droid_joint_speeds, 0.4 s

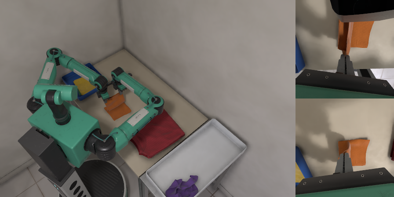R joints 86 13 -89 91 -94 90 94, 566 40 132, 0 0 -100, -28 -96 0, 2. L joints 96 33 -103 123 -91 79 -121, 447 92 126, 0 0 -100, -49 -87 0, 2. Torso joints 634. Base. Camera -300 -748 1543, 52 33 -79, 53 -85 0

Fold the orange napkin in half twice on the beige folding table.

[0.03, -0.26, 0.02, -0.31, 0.02, 0.02, 0.00, 0.96, 0.03, 0.25, 0.00, 0.02, 0.02, 0.04, -0.04, 1.00, 0.000, 0.000, 0.000, 0.000]
